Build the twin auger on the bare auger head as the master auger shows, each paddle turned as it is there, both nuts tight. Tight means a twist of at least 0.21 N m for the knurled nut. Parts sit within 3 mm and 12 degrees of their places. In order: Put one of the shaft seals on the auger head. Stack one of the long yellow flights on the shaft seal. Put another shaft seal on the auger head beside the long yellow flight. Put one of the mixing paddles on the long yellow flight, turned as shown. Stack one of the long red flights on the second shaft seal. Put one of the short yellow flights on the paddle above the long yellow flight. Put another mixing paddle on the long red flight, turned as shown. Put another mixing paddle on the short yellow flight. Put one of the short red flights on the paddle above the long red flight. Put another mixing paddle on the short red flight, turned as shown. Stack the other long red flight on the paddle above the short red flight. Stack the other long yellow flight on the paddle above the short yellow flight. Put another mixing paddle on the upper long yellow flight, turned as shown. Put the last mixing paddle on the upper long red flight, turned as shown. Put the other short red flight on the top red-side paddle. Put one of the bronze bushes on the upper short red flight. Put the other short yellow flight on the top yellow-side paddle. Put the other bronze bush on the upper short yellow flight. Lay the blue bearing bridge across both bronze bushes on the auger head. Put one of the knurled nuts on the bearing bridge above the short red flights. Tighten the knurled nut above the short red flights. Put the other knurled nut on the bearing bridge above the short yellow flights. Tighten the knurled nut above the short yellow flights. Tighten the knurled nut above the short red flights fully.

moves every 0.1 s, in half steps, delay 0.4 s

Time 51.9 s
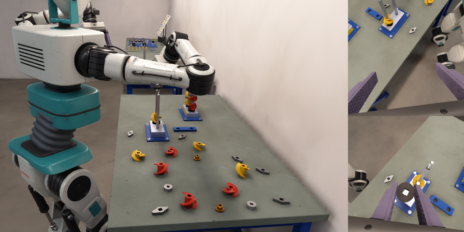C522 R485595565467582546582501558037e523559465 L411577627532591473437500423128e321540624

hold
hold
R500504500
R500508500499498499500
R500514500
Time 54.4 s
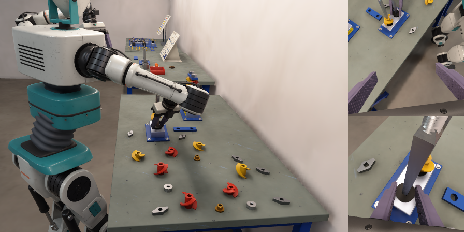C522 R487649575470582549586500551039e520578470 L411577627532591473437500423128e321540624

R514494477
R526490449500496500490
R525490422499486499500
R521492404497476497500
R515492395497472497500
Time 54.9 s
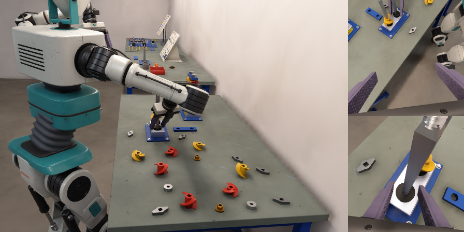C522 R487649575470582549586500551053e520578470 L411577627532591473437500423128e321540624

R511494394496470499500
R505496394496470499500
R502498391496472499500
R502496391496472499500
R502498391497470497500
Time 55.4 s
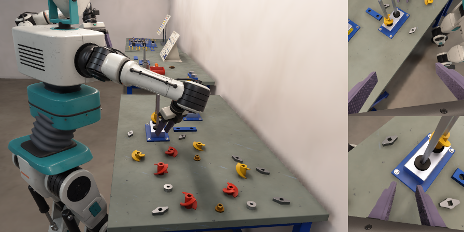C522 R493647553465583543577499564043e518570452 L411577627532591473437500423128e321540624

R501498393497470497500
R499498391496470499500
R499498391497472497500
R499500391497472497500
R498498393497470497500e464466466
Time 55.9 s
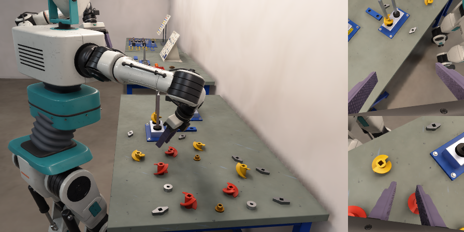C522 R494646520457586529555499584043e511558435 L411577627532591473437500423128e321540624

R501498393497470497500
R501500393499472496500
R499502391499472496500
R499502391497470497500
R502502391497470497500
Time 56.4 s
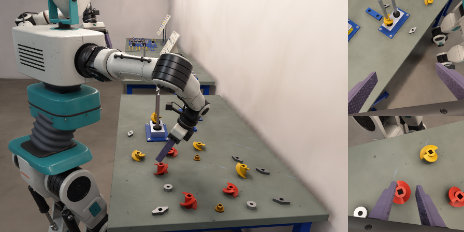C522 R494645490454587515530499595043e501546423 L411577627532591473437500423128e321540624

R501504393499472496500
R501506393499472496500
R501510393499472496500e468478487
R502514400499472496500e475488488
R502524425500478497500
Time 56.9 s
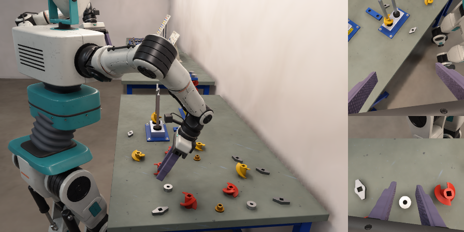C522 R494645462454589503505499600043e490535417 L411577627532591473437500423128e321540624

R502530456500486497500
R500518480499492499500
R500504494
R500500500
hold
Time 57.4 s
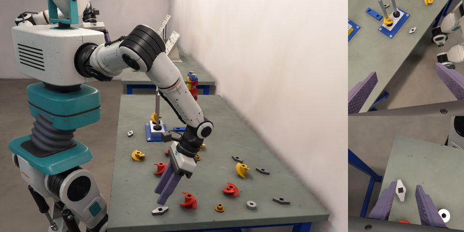C522 R495650434458591492480499598043e483530414 L411577627532591473437500423128e321540624

R500504500
R500518500
R500532500
R500538500
R500534497
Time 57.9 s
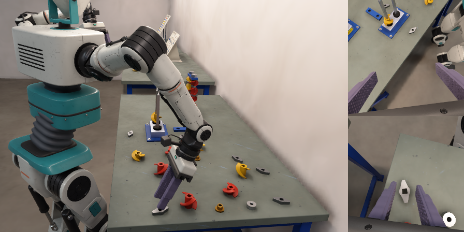C522 R495652433459591490477500597043e484531414 L411577627532591473437500423128e321540624

R500520500
hold
R501502501500502500471
hold
hold
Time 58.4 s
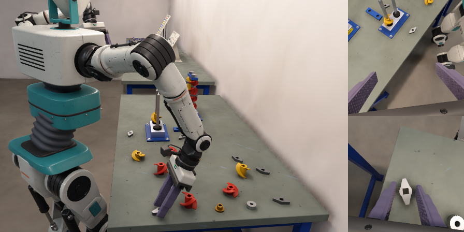C522 R495659433459591490477500597043e489535416 L411577627532591473437500423128e321540624

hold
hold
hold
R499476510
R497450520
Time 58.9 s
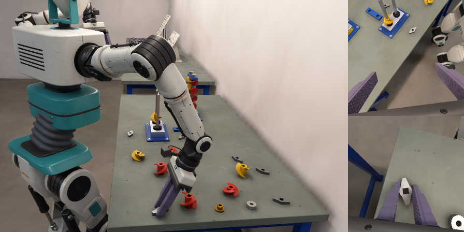C522 R495660432458590491478500598026e489536416 L411577627532591473437500423128e321540624

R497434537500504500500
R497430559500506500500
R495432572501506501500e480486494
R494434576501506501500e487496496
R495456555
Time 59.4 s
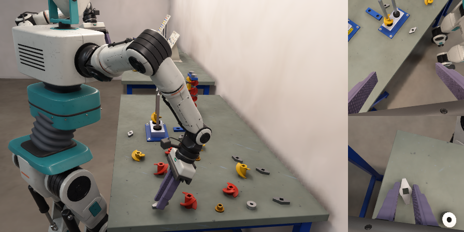C522 R495655435459591491478500598027e486532415 L411577627532591473437500423128e321540624

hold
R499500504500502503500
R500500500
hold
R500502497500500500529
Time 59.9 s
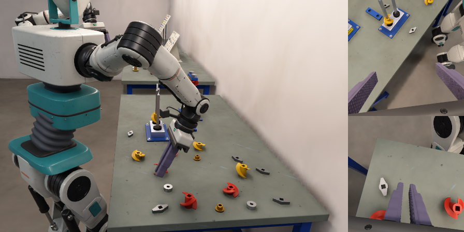C522 R493637452459591492483500598014e481528414 L411577627532591473437500423128e321540624

R500516477500496500500
R503528455500494500500
R505538434500492500500
R506544424501490499500
R503548446501490499500
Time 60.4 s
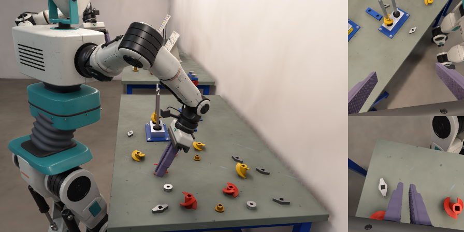C522 R493638451458591492483500599014e482529414 L411577627532591473437500423128e321540624

R502546476499494499500
R501528493
hold
hold
hold
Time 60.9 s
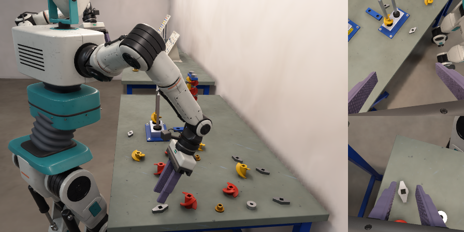C522 R494650435459591490475499597043e483530414 L411577627532591473437500423128e321540624

R501518501500498500500
R501534501
R500536500
R500530500
R500518500
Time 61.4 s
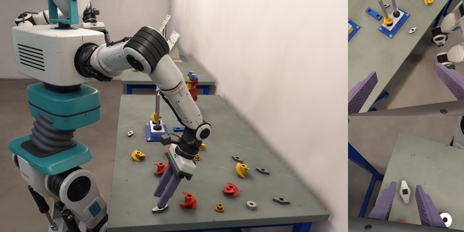C522 R495652435459591489475500597043e485531415 L411577627532591473437500423128e321540624

hold
hold
R500500500500500500471
hold
hold
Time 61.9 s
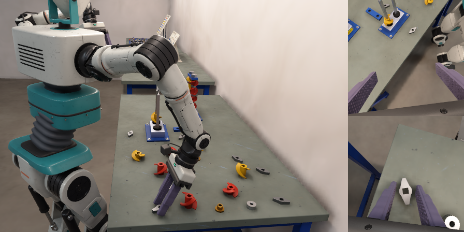C522 R495660435459591489474500597043e490536417 L411577627532591473437500423128e321540624

hold
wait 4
R499476507
R497450517500502500500e470478487
R497434537500504500500e466476486
R495430558501506501500
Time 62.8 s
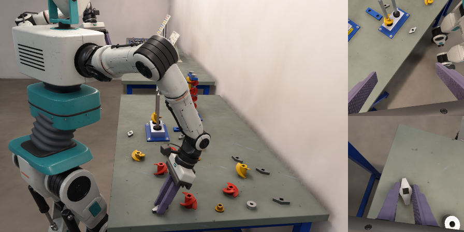C522 R495660435459591489474500597026e490536417 L411577627532591473437500423128e321540624

R495432569500508503500
R495434575501508501500
R494436576501506501500
R494440579501506501500
R494442582501506501500
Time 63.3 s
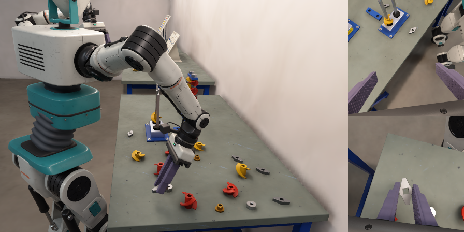C522 R494645445459591490477500597026e484531414 L411577627532591473437500423128e321540624

R494442582501508501500
R494444582499508501500
R494446582499506501500
R494448585501506501500
R494450585501506501500
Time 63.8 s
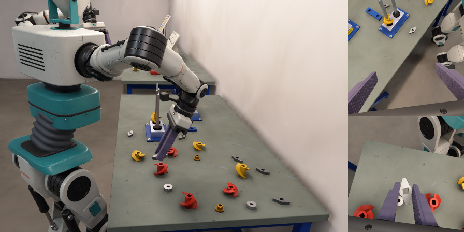C522 R492627467459591493483500599026e485530415 L411577627532591473437500423128e321540624

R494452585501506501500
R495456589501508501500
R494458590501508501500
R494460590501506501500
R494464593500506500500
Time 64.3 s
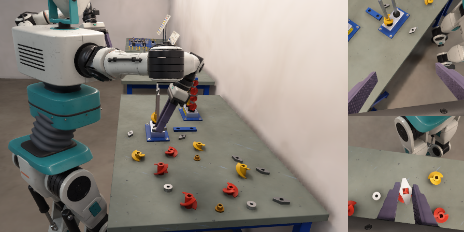C522 R491612490458591495489501599026e497540421 L411577627532591473437500423128e321540624

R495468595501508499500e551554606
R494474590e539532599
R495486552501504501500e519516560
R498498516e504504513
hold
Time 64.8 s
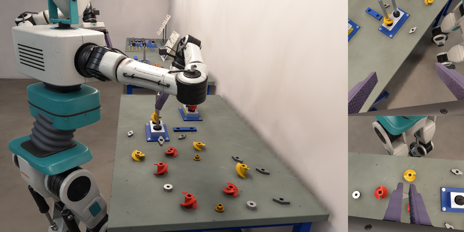C522 R489601516458591498496501600014e515559442 L411577627532591473437500423128e321540624

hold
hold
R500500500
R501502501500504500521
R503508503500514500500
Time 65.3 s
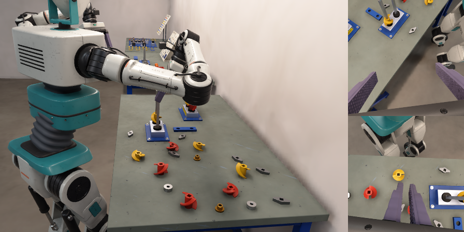C522 R488598525458591499499500600014e520564456 L411577627532591473437500423128e321540624

R503514503500524500500
R504516504500530500500
R506518506500534500500
R507520507500536500500
R507520507500536500500
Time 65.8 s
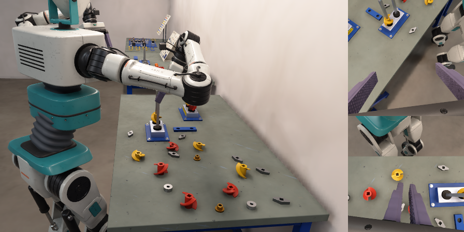C522 R489600526458590503506500600014e520564454 L411577627532591473437500423128e321540624

R507518507500536500500
R507518507500536500500
R507518510501536499500
R507518510500536500500
R507518510500536500500
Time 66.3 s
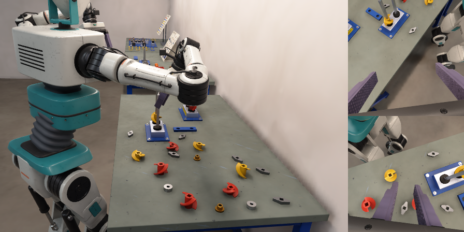C522 R490605528461591516538500592035e516561444 L411577627532591473437500423128e321540624

R507518510500534500500
R508518511501534499500
R508518511500536500500
R508516511501536501500
R510516513500536500500
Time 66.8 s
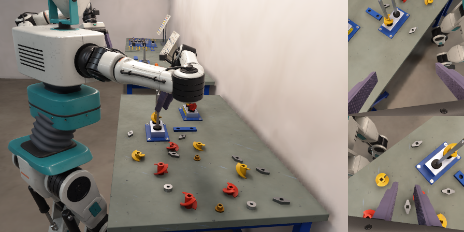C522 R492610530469591528568500573035e512557437 L411577627532591473437500423128e321540624

R508516514500536500500
R506516514501534499500
R510516513501536499500
R508514514500536500500
R507514516500536500500
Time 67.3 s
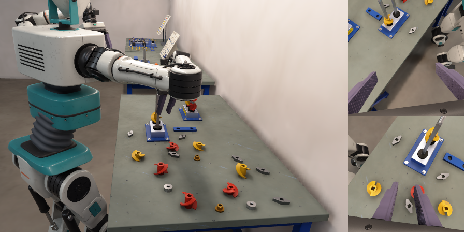C522 R495615534480591537589501546035e510554433 L411577627532591473437500423128e321540624

R508514514500536500500
R508514514500536500500
R508516514500536500500
R510516513500536500500
R510514510500536500500
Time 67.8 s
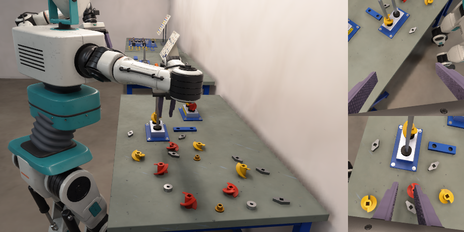C522 R497619538494591542599500513035e510556434 L411577627532591473437500423128e321540624

R510516510500536500500
R507514507500526500500
R503506503500512500500
hold
hold
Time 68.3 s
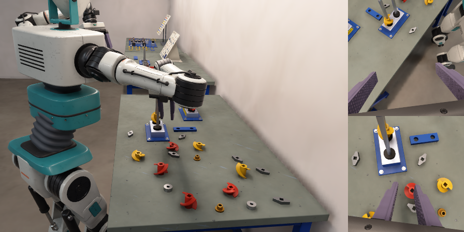C522 R500624541509591541598500478035e513562440 L411577627532591473437500423128e321540624

R504508501500514500500
R508516503500530500500
R510520501500536500500e508524531
R510520499499536499500
R511518494499536499500
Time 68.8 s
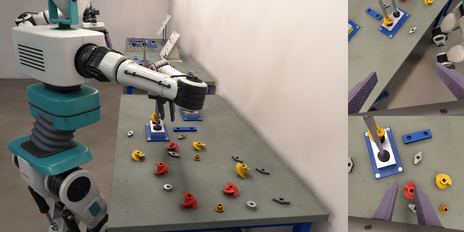C522 R500625542513590540595500468035e515565443 L411577627532591473437500423128e321540624

R510520490500536500500
R510518490501536499500
R509516489500536500500
R509516486500536500500
R507516485499536499500
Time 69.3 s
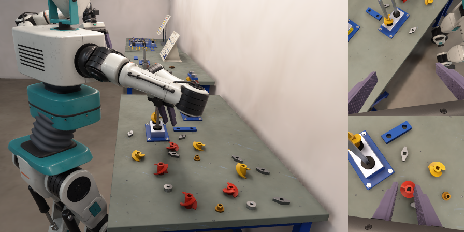C522 R503630542525591534581500441035e516572450 L411577627532591473437500423128e321540624

R507516485499534499500
R509516483500534500500
R507514482500536500500
R506512480500536500500
R506514483500536500500
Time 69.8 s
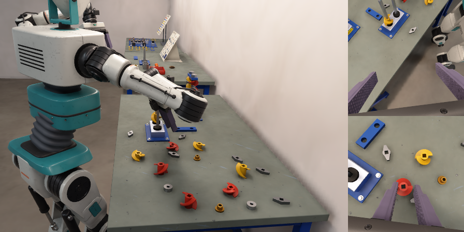C522 R505635538535590524555500417035e516579456 L411577627532591473437500423128e321540624

R506516483500536500500e500514520
R506516483499534499500e504504521
R504514482499534499500e504500521
R504514482499536501500e504498518
R503516483499536501500e504500518
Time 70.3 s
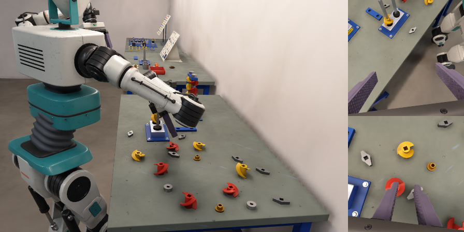C522 R507639533541591509520501402035e515585460 L411577627532591473437500423128e321540624

R503518486500536500500e504498518
R503518486500536500500e506494517
R502516487500534500500e506494517
R500518489500534500500e504498518
R501520490500536500500e501504516
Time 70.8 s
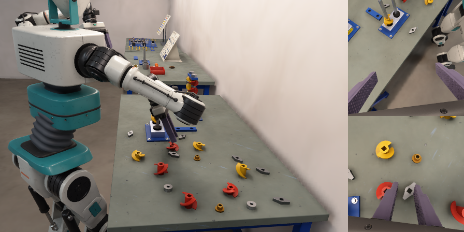C522 R509643528542591496490500401035e516585466 L411577627532591473437500423128e321540624

R500520492500534500500
R497520494500526500500
R500518497500518500500
R500510497
hold
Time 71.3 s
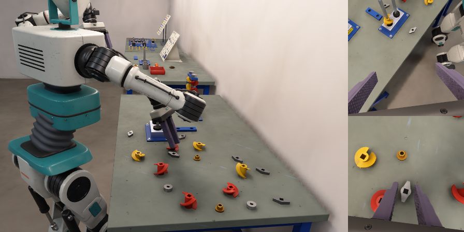C522 R509649525538590480453500412035e517585470 L411577627532591473437500423128e321540624

R500500500500500500500
hold
R501502501
R501518501
R501534501500498500500
R501536501
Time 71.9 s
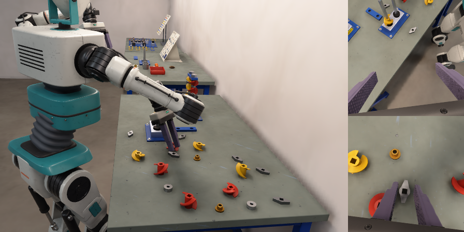C522 R509652524535590476444500417035e516587472 L411577627532591473437500423128e321540624

R500532500
R499518499
hold
hold
R500502500500500500479
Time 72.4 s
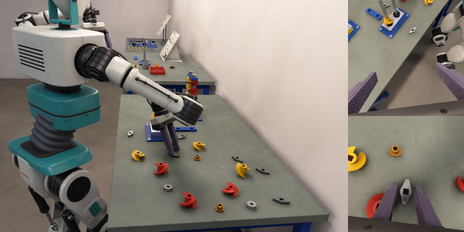C522 R509657524535590476444500417035e515589472 L411577627532591473437500423128e321540624

hold
hold
hold
hold
hold
hold
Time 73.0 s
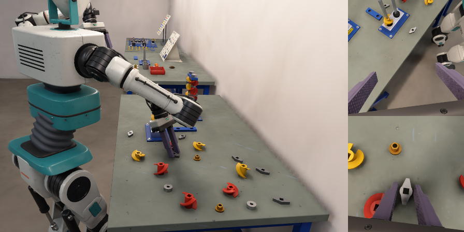C522 R509660524536590476444500417035e515590472 L411577627532591473437500423128e321540624

hold
R500484500
R500466500
R503454500
R500454500
R500472500
R500490500500500500500
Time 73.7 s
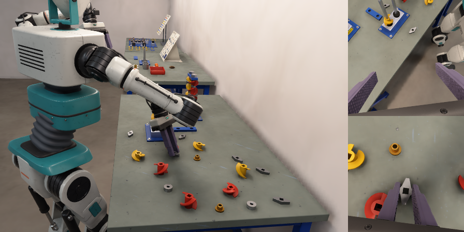C522 R509658524535590476444500417026e515590472 L411577627532591473437500423128e321540624

hold
R500500500
R499498501
R487480510500496500500e504492516
R473460521500492500500e511480534
